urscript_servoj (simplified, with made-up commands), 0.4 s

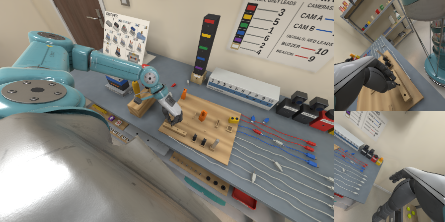R joints 117 93 -73 115 -88 92 -158, 369 -449 405, 0 0 -100, 100 0 0, 96, tips 15 -12 123, 21 106 124, 4 106 125. L joints 68 79 -90 121 99 -40 -46, 338 263 82, 0 0 -100, -27 96 0, 1, tips 15 -38 124, 24 -54 125, 6 -55 125. Torso joints 378. Base. Head 45 52. Camera 99 53 567, 43 43 -79, 71 -71 0
right: servoj([2.0440, 1.6168, -1.2780, 2.0056, -1.5422, 1.6058, -2.7505])
right: rq_move(0)
right: set_thumb([0.015, -0.012, 0.123])
right: set_index([0.021, 0.106, 0.124])
right: set_middle([0.004, 0.106, 0.125])
left: servoj([1.1836, 1.3854, -1.5750, 2.1142, 1.7215, -0.7036, -0.8009])
left: rq_move(251)
left: set_thumb([0.015, -0.038, 0.124])
left: set_index([0.024, -0.054, 0.125])
left: set_middle([0.006, -0.055, 0.125])
set_torso([0.378])
set_base([0.000, 0.000, 0.0000])
set_head([0.7854, 0.9117])

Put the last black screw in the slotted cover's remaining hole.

left: servoj([1.2878, 1.4843, -1.4655, 2.2250, 1.7335, -0.8313, -0.5738])
left: rq_move(255)
left: set_thumb([0.015, -0.040, 0.124])
left: set_index([0.023, -0.053, 0.125])
left: set_middle([0.006, -0.054, 0.124])
